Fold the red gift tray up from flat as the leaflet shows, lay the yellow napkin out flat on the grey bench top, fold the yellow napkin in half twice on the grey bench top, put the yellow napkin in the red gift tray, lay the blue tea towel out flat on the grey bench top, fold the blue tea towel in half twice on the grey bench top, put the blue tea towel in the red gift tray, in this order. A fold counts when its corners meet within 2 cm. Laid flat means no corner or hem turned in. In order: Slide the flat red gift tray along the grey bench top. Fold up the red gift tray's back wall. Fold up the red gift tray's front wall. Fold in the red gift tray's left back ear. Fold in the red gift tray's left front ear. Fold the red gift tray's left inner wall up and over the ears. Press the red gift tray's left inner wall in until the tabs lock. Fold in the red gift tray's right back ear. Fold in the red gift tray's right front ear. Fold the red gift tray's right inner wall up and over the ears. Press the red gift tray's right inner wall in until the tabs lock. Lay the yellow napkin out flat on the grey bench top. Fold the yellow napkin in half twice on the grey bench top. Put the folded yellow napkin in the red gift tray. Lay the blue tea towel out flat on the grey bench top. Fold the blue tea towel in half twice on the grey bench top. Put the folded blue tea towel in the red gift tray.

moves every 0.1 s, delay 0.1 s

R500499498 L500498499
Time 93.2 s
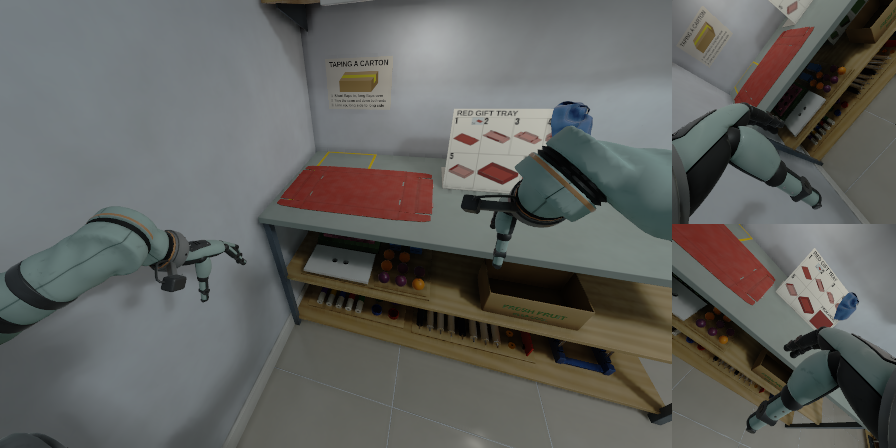C539 R565579326501600499543500590081t513490603i518589604m503589605e608538251 L441597330500600499455499411081t513510603i518411604m503411605e374568264 E526530

R500499498 E491500
E467499
R501498499 L501498498 E433498
E401497
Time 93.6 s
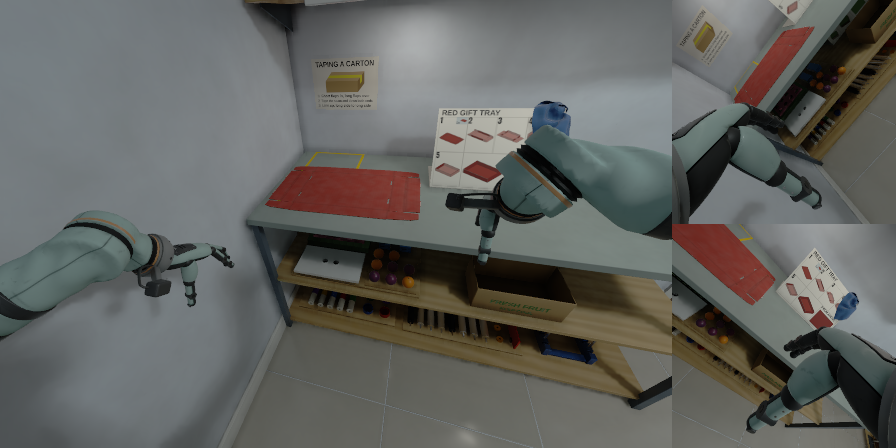C539 R552579333501600499532500595081t513490603i518589604m503589605e604537263 L429597322500600499466499406081t513510603i518411604m503411605e370568248 E519529

E379496
E370496
E378496
E400497
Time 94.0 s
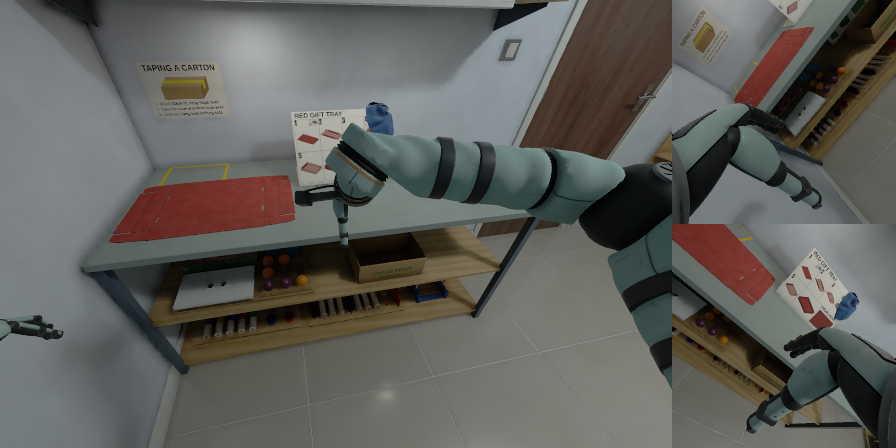C538 R490579343502600500479500598081t513490603i518589604m503589605e570537309 L390597272500600499519499402081t513510603i518411604m503411605e376568178 E488528

E435498
hold
hold
hold
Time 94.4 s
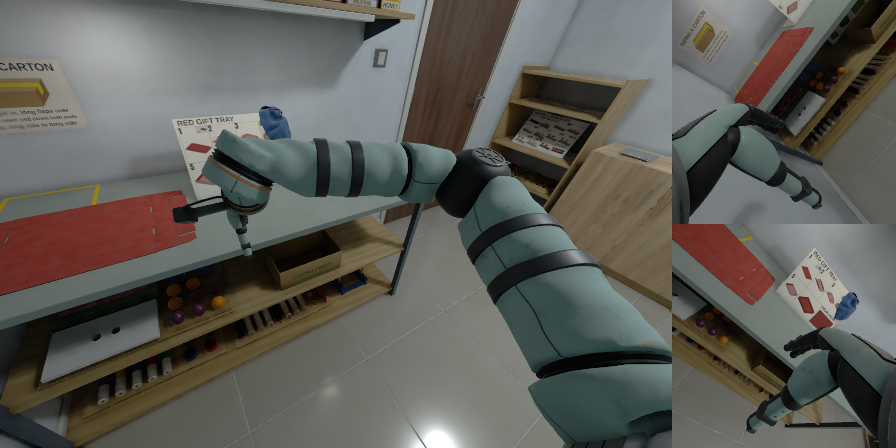C537 R465579337502600500459500591081t513490603i518589604m503589605e550538322 L382597246500600499540499408081t513510603i518411604m503411605e389568151 E475528

hold
hold
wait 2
B503499501
B510498502
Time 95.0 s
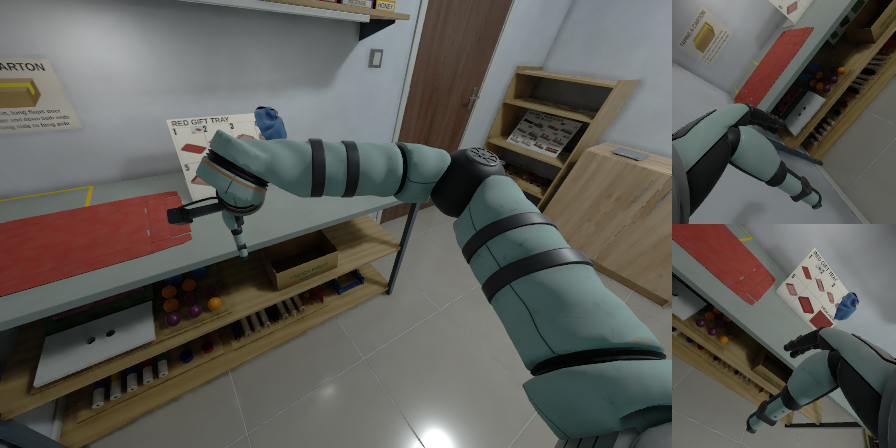C537 R464579337501600500458500591081t513490603i518589604m503589605e549538323 L382597245500600499540499408081t513510603i518411604m503411605e389568151 E475528

B518496503
B527495504
B536493506
B543491508
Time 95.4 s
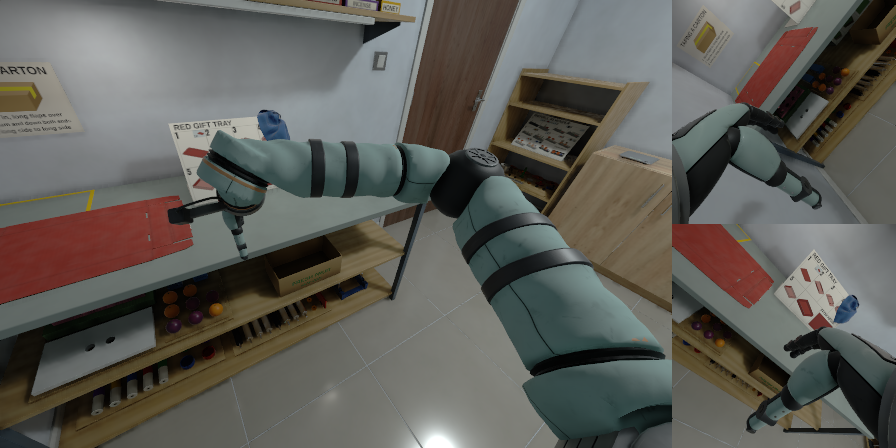C537 R464579338501600500458500591081t513490603i518589604m503589605e549538324 L382597246500600499540499408081t513510603i518411604m503411605e389568152 E475528

B549490509
B555489510
B559489510
B563488511
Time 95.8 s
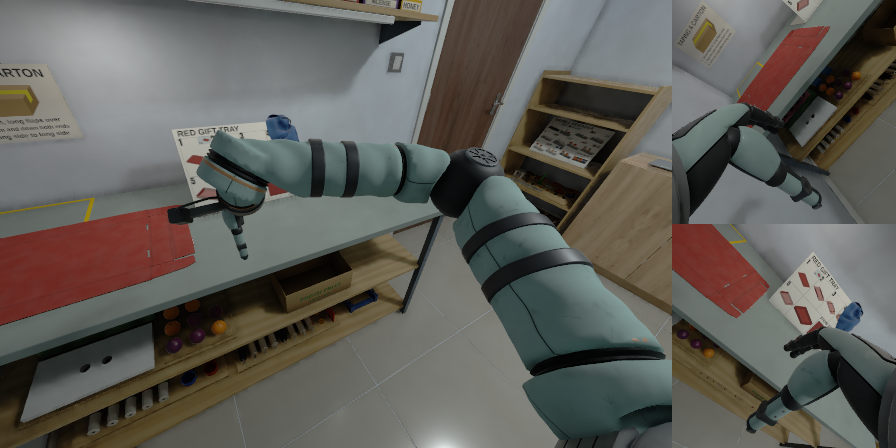C537 R464579337501600500458500591081t513490603i518589604m503589605e550538319 L382597246500600499540499408081t513510603i518411604m503411605e389568149 E475528

B565487511
B566487512
B565487512
B563488511
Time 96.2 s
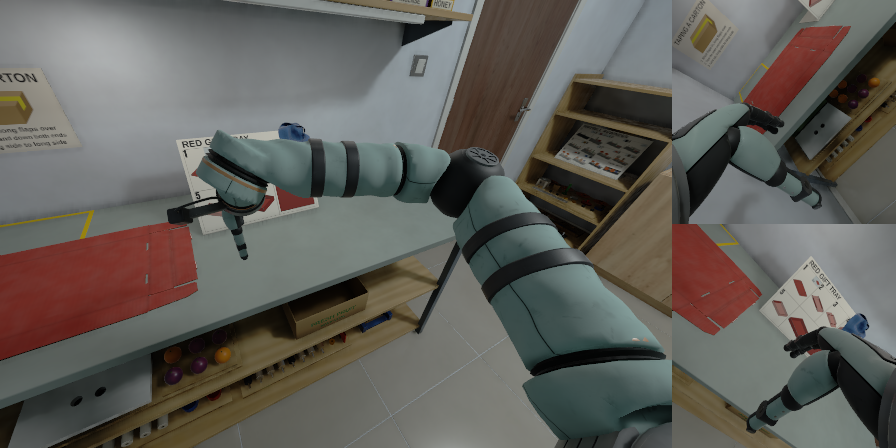C537 R464580337502600500458501591081t513490603i518589604m503589605e549538322 L382597245500600499540499408081t513510603i518411604m503411605e389568150 E475528

B560488510
B556489510
B551490509
B545491508
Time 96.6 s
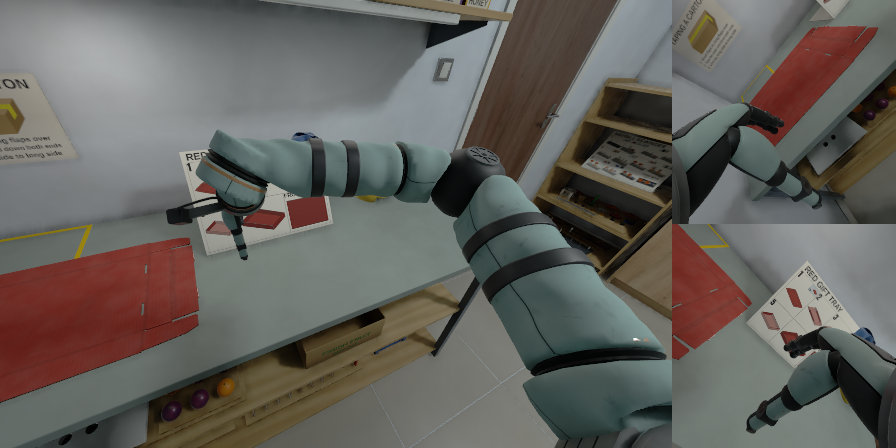C537 R464580337502600500458501591081t513490603i518589604m503589605e550537321 L382597245500600499540499408081t513510603i518411604m503411605e390568150 E475528

B538492507
B530494505
B521496503
B512498502
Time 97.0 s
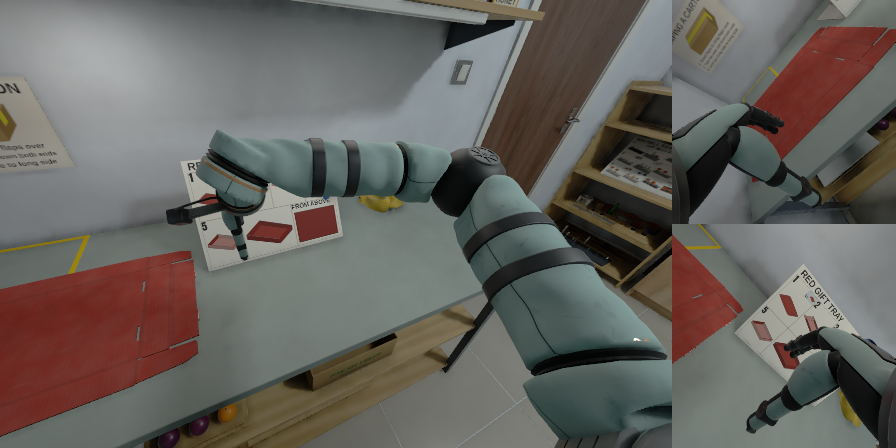C537 R465580336502600500458501591081t513490603i518589604m503589605e550537321 L382597244500600499540499408081t513510603i518411604m503411605e390568149 E475528

hold
hold
hold
hold
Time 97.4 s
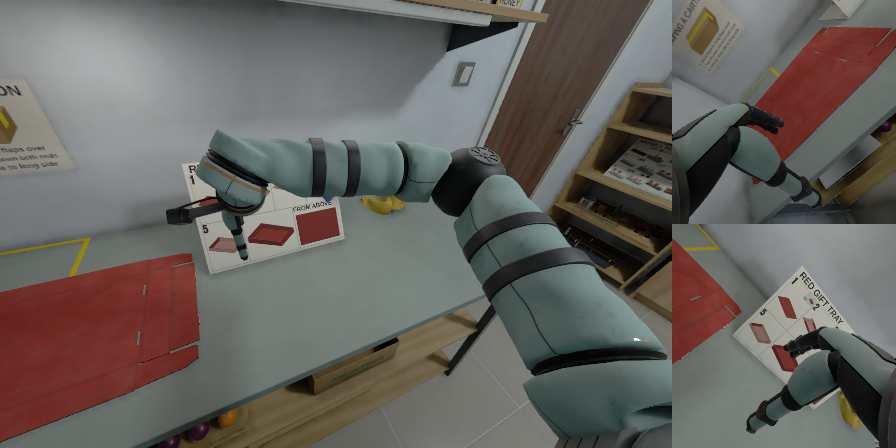C537 R464579337501600500458500591081t513490603i518589604m503589605e550538322 L382597245500600499540499408081t513510603i518411604m503411605e390569150 E475528

hold
E501504
E507521
E515543
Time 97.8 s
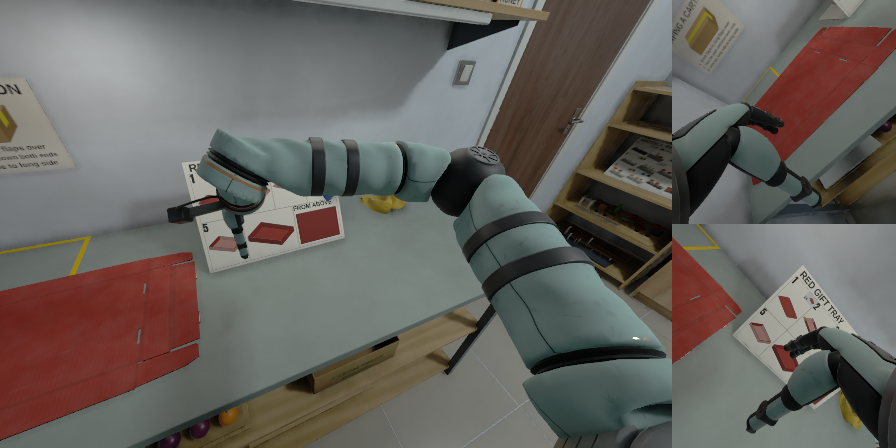C539 R465579337502600500459501591081t513490603i518589604m503589605e550537322 L382597246500600499539499408081t513510603i518411604m503411605e389568151 E476529

E520557
E517548
hold
hold
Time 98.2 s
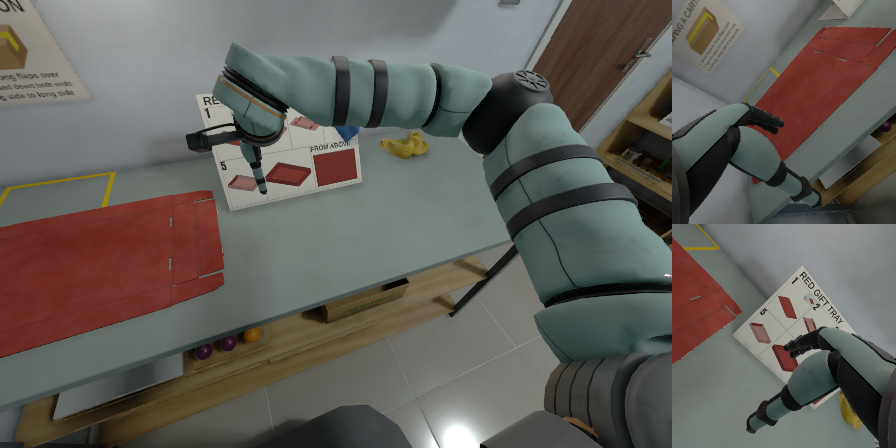C551 R473574342502600500465500594081t513490603i518589604m503589605e557532321 L384592257500600499533499405081t513510603i518411604m503411605e384563162 E480541

hold
hold
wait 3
R501499499
R499500496498500502500
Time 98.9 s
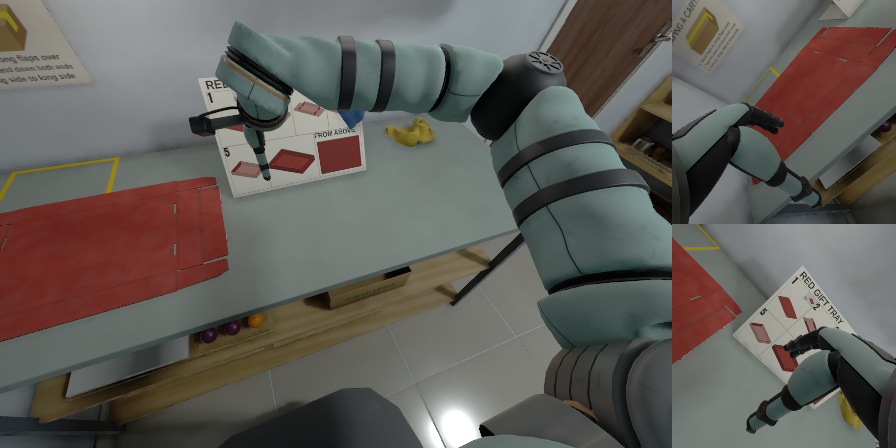C551 R474574342501600500466500594081t513490603i518589604m503589605e557532321 L384591258500600499532499405081t513510603i518411604m503411605e383563163 E480542

R495502492494501506500e500503501
R490503487490502510500e501504501
R486504482487502513500e501507501
R482503477482504517500e502509501
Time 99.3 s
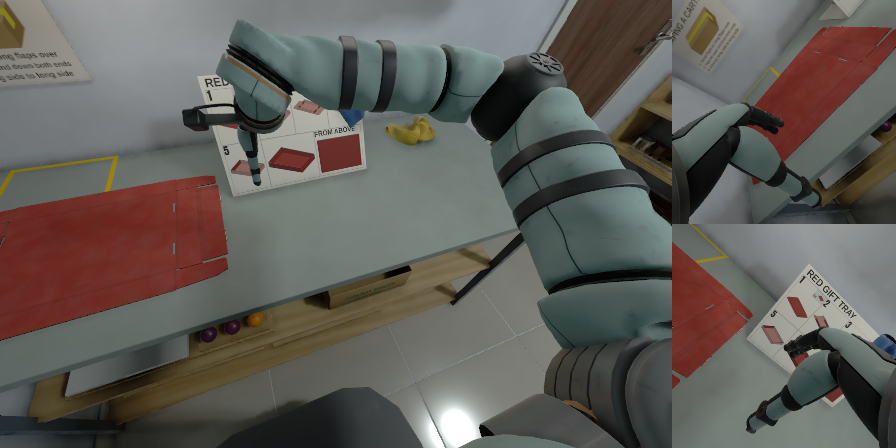C551 R470575337491599489467507594081t513490603i518589604m503589605e558533320 L384591258500600499532499405081t513510603i518411604m503411605e383562163 E480542

R479502471476506520500e502511501
R476498466471508523500e503513502
R474491463465511526500e504515502
R473482463457514527500e505517502
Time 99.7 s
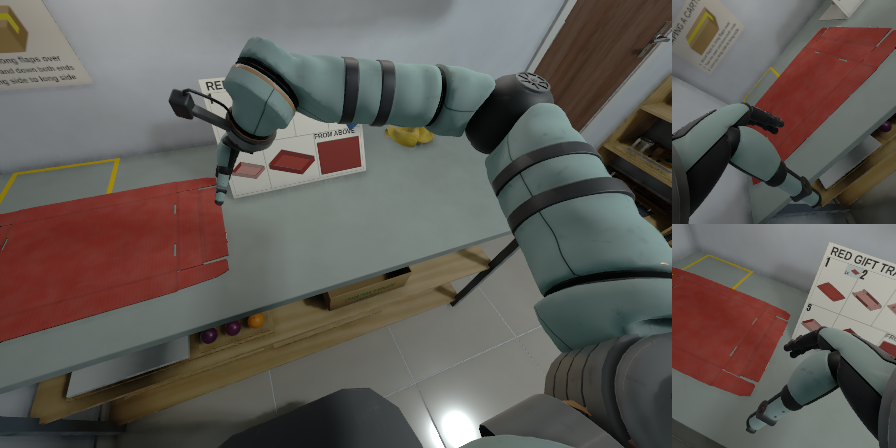C551 R456574321454575452471538588081t513490603i518589604m503590605e559539322 L384591258500600499532499405081t513510603i518411604m503411605e383562163 E480542

R474471465450517527500e505517501
R477461471443519527500e506520501
R482452481436521526500e507521500
R488447497430523524500e508522500
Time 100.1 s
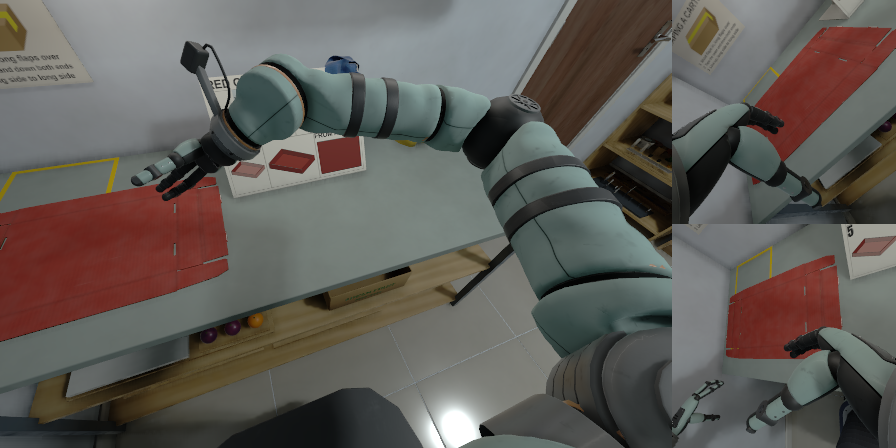C551 R444555309420498439466584542081t513490603i518589604m503590605e561546322 L384591258500600499532499405081t513510603i518411604m503411605e383563163 E480542

R494446514423523523500e508524499
R502453531417522522500
R509463546415520521500
R513478553416518520500
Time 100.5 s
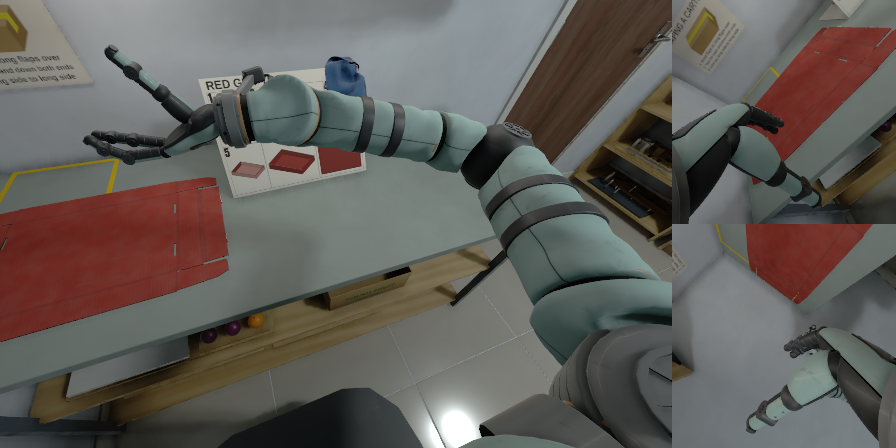C551 R443533325423438516439565455081t513490603i518589604m503590605e564555321 L384591258500600499532499405081t513510603i518411604m503411605e383563163 E480542

R510492550421516518500e497518498
R501504540429514516500
R491516527438512511500
R485526515443510506500
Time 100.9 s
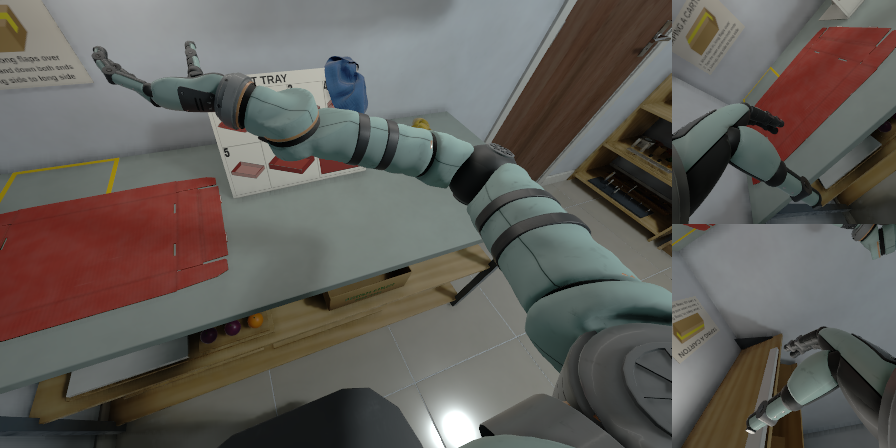C551 R445535344443472577421492439081t513490603i518589604m503590605e562560321 L384591258500600499532499405081t513510603i518411604m503411605e383563163 E480542

R483534505446509501500
R486540497449509496500e473505497
R492544491451510493500
R498545485453510491500
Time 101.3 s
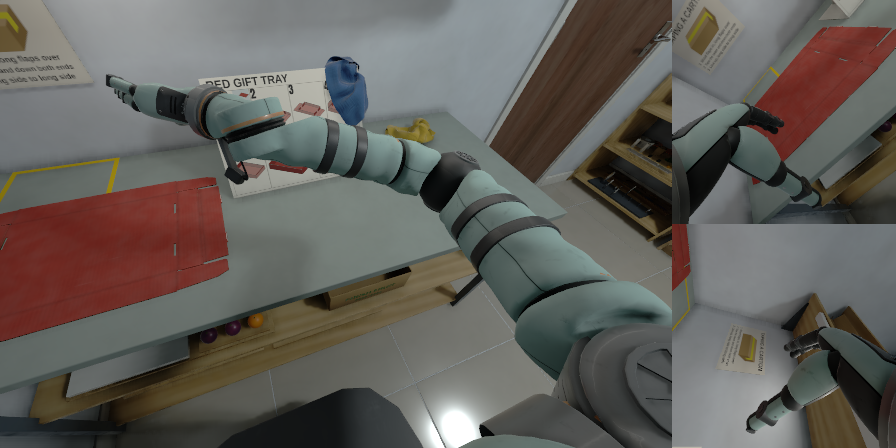C551 R439555345456540580414456474081t513490603i518589604m503590605e551564320 L384591258500600499532499405081t513510603i518411604m503411605e384563163 E480542

R502542480457510489500
R504538476462508487500e484503496
R507533473466506487500
R508527471471505487500e487503497
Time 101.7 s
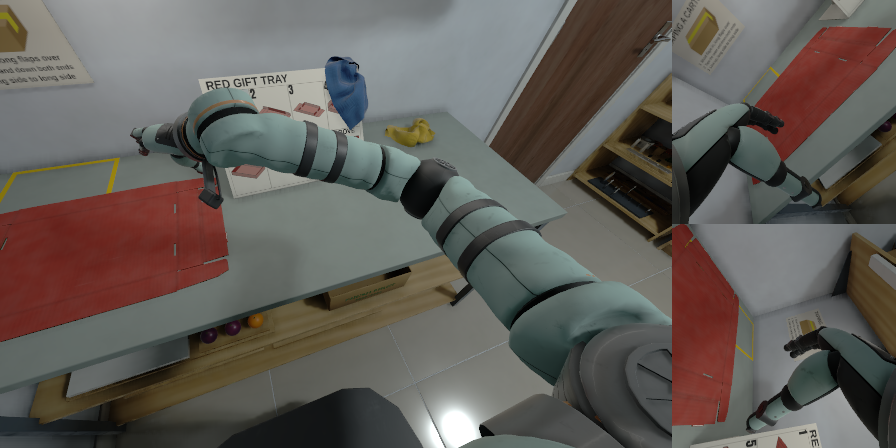C551 R441577333478589540406470516081t513490603i518589604m503590605e542566318 L384592258500600499532499405081t513510603i518411604m503411605e384563163 E480542

R508520472476504488500
R508514474479502489500e489502497
R508510477483501490500
R507507483488501492500e493502497
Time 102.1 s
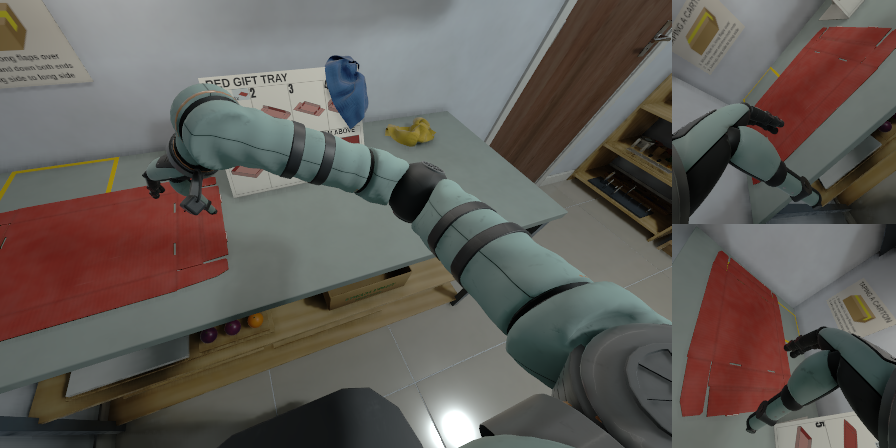C551 R444584322493599512404490525081t513490603i518589604m503590605e539567317 L384591258500600499532499405081t513510603i518411604m503411605e384562163 E480542

R506504488492500495500
R504501492495500497500
hold
hold
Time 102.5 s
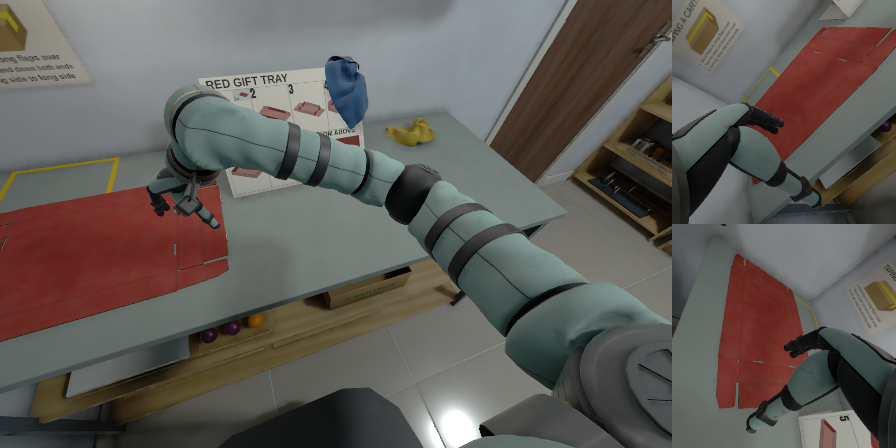C551 R446586317500600501404500526081t513490603i518589604m503590605e537567316 L384591258500600499532499405081t513510603i518411604m503411605e383562163 E480542

R501499499
hold
R502498499
R502497499
hold
R502498499
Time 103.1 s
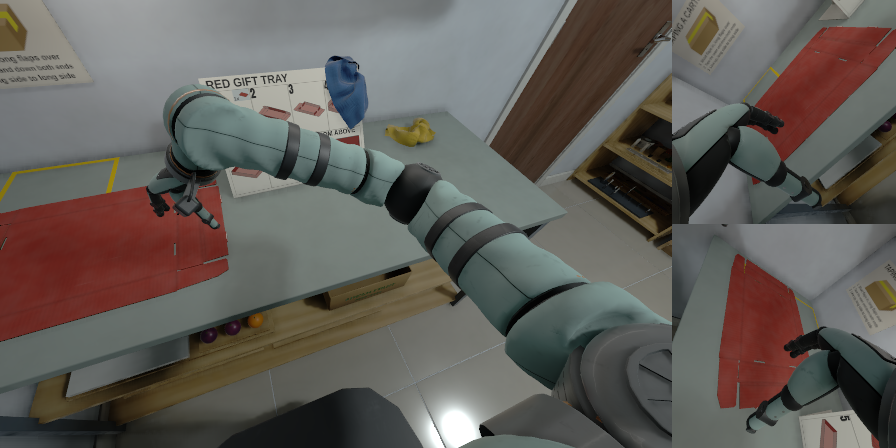C551 R446586316500600501404500526081t513490603i518589604m503590605e537567316 L384591258500600499532499405081t513510603i518411604m503411605e383562163 E480542

hold
hold
B503501500
B512506500
B525514500
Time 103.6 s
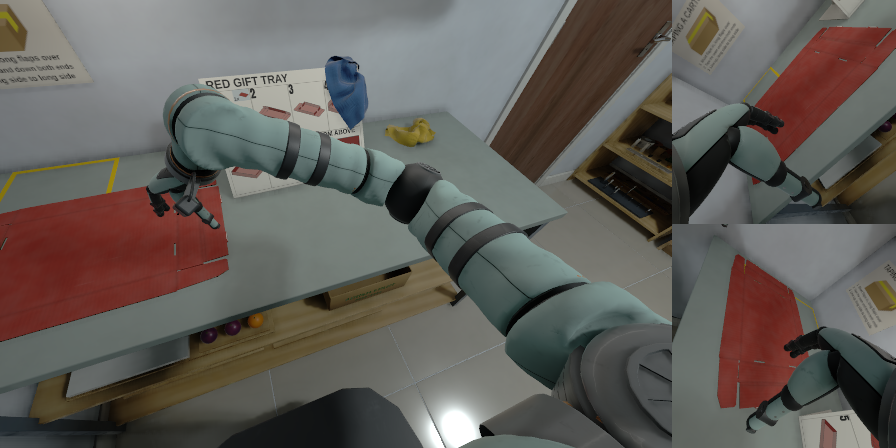C551 R446586317500600502404500526081t513490603i518589604m503590605e536567318 L384591258500600499532499405081t513510603i518411604m503411605e382563165 E480542

B536520500
B540522500
B537520500
B526514500
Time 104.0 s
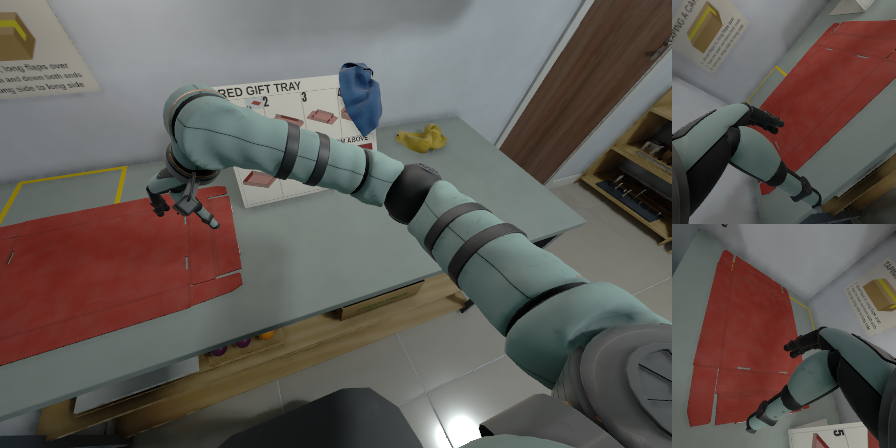C551 R446587316501600501404501526081t513490603i518589604m503590605e537567317 L384592258501600499532499405081t513510603i518411604m503411605e383562164 E480542

B512506500
hold
hold
hold
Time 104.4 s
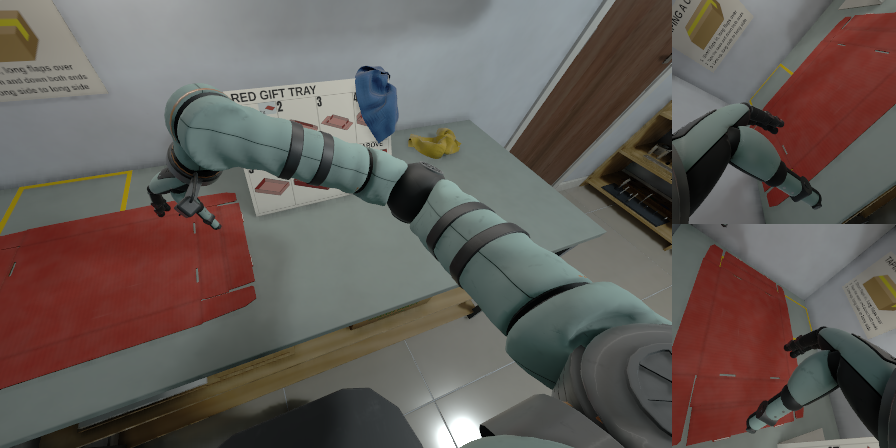C551 R447586315500600501404500526081t513490603i518589604m503590605e539566316 L385591257500600499532499405081t513510603i518411604m503411605e385562161 E480542

hold
hold
hold
hold
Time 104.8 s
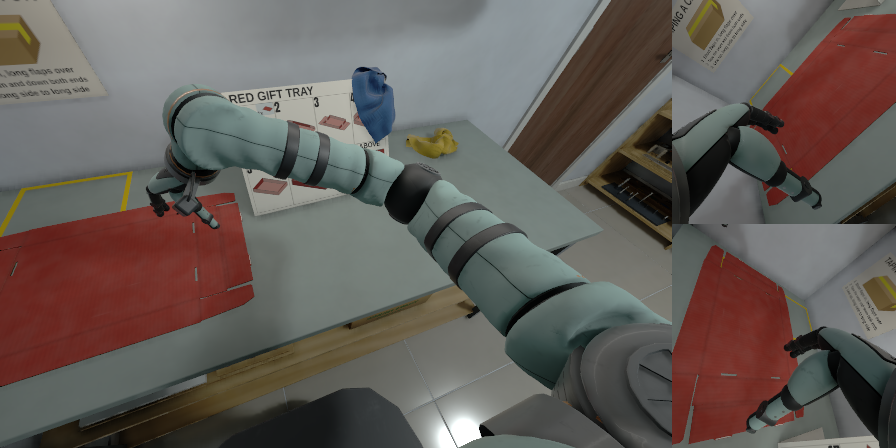C551 R446586316501600501404500526081t513490603i518589604m503590605e538567316 L384592258501600499532499405081t513510603i518411604m503411605e384562163 E480542

hold
hold
R500500500
R500506501e501500504 L500505501e499496500
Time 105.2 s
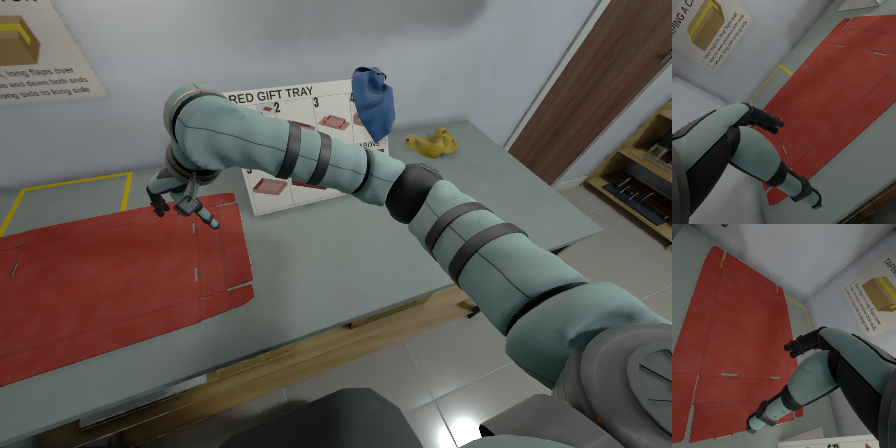C551 R446586316500600501404500526081t513490603i518589604m503590605e537567317 L384591258500600499532499405081t513510603i518411604m503411605e383562163 E480542

R501514500e503502510 L501514500499500500500e499499500
R502522500499500500500e503508513 L502521500e500508500
R502524501e502511513 L501523501e501513500
R501522500e501511512 L501523500e502515499
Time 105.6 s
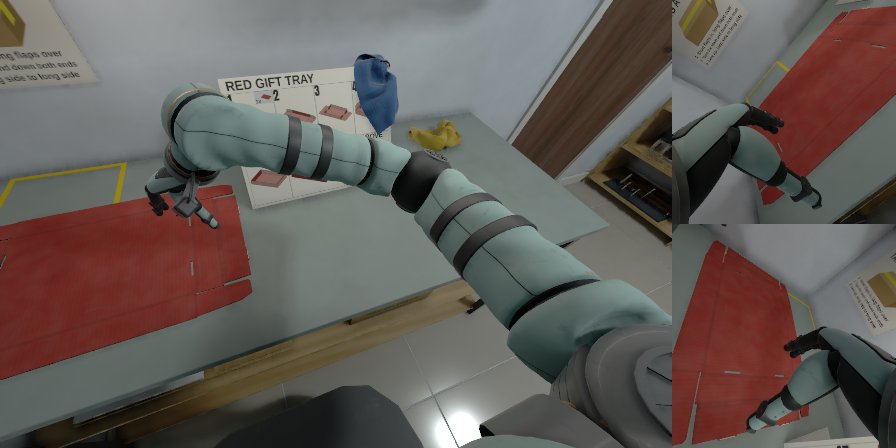C553 R447587314501600501404500527081t513490603i518589604m503590605e540562317 L385592255500600498532498405081t513510603i518411604m503411605e384557160 E480542

R501517498e500508512 L501518498e502516499
R502509497e499504512 L502510497501500500500e502515499
R502500498501500500500e499497509 L502501498
Le499500501
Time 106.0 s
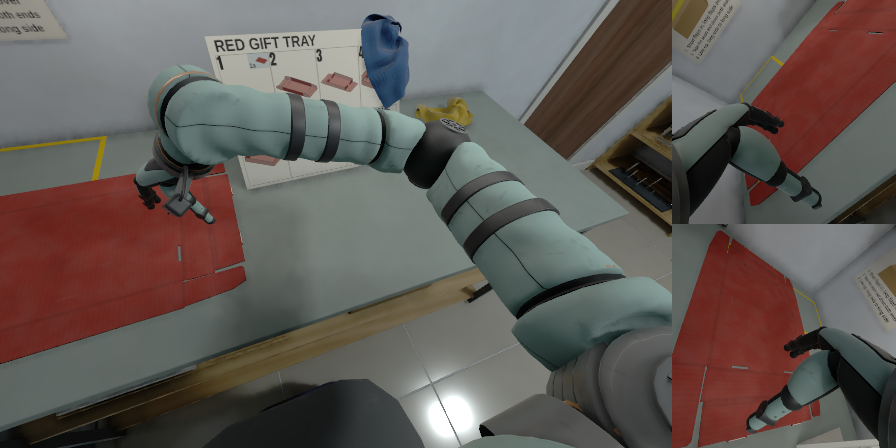C556 R450583307501600501404500527081t513490603i518589604m503590605e543554316 L387588249501600499532499405081t513510603i518411604m503411605e388552153 E480542

Re500497499 Le499495501
hold
hold
E503501
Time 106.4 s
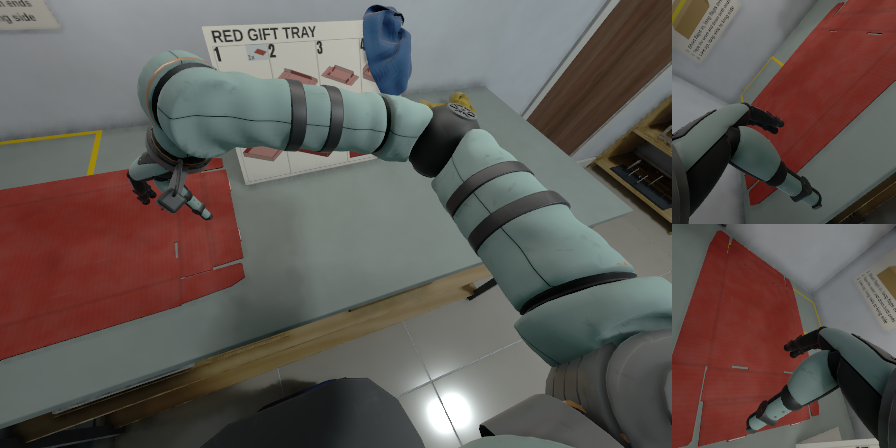C556 R450581307501600501404500527081t513490603i518589604m503590605e543551316 L387586249500600499532499405081t513510603i518411604m503411605e388551152 E480542

E519504
E549509
E580515
E600519
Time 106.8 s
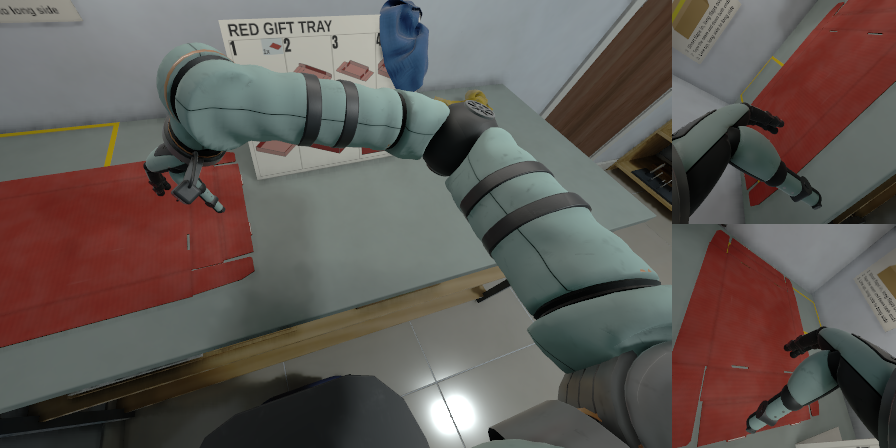C557 R456581311501600501406500534081t513490603i518589604m503590605e550550313 L389586257500600499524499403081t513510603i518411604m503411605e383550161 E484543

R501499499 E599519
E578515
hold
hold
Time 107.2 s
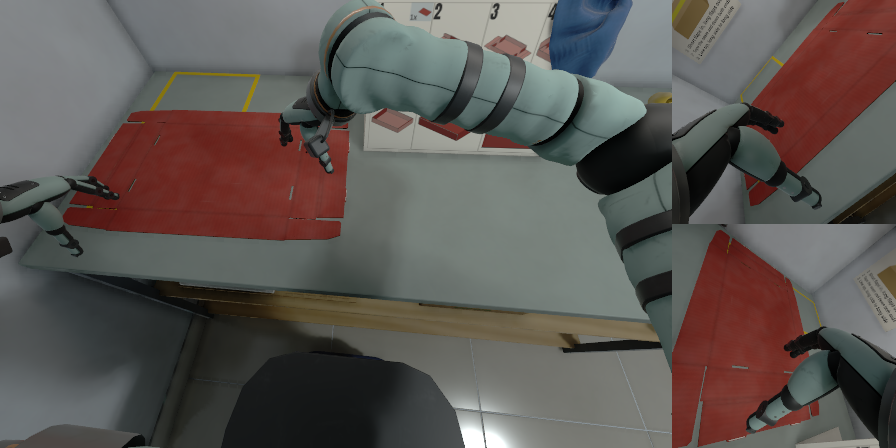C562 R493579323501600501427500568081t513490603i518589604m503590605e580549289 L411585300500600499485499401081t513510603i518411604m503411605e367549214 E508547

hold
hold
hold
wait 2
R495502503500499500500
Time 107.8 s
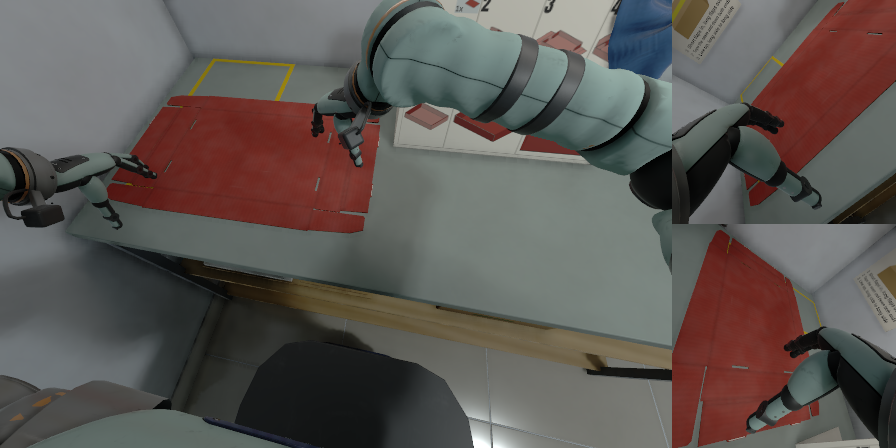C563 R499579324501600501431500573081t513490603i518589604m503590605e584549284 L416584306500600499478499402081t513510603i518411604m503411605e367549223 E512548

R488506509
R482511516501498501500
R477514520501497501500
R474515521501498501500
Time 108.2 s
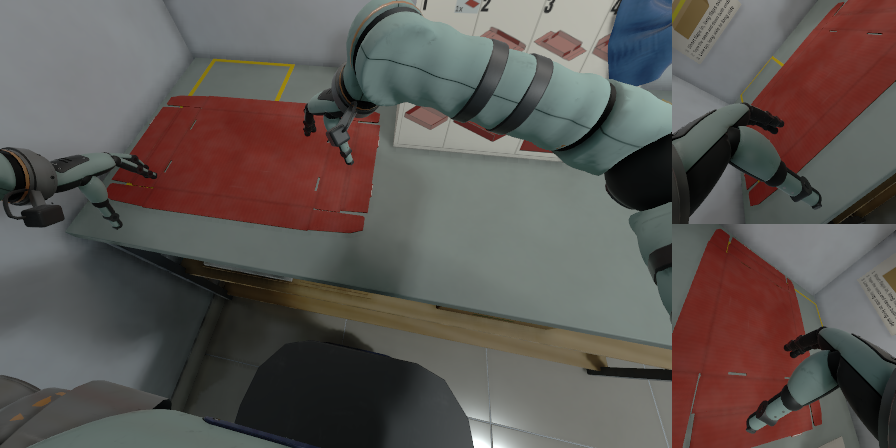C563 R493583330501600501430500571081t513490603i518589604m503590605e575552286 L416584306500600499478499402081t513510603i518411604m503411605e367549223 E512548

R473516520502498501500
R474516520502497501500
R475517521502497501500
R475518521502498501500
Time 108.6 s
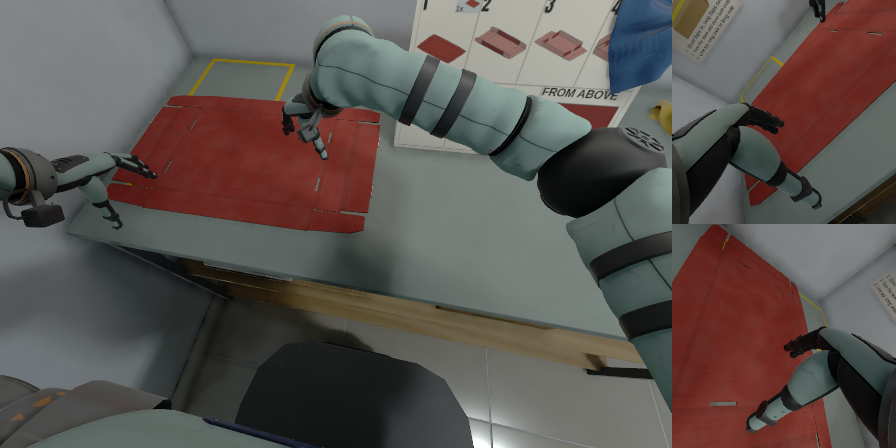C563 R481591339500600501427499568081t513490603i518589604m503590605e560556287 L416584306500600499478499402081t513510603i518411604m503411605e367549223 E512548

R477519520501498501500
R482523517
R486526513
R491523508e476504494
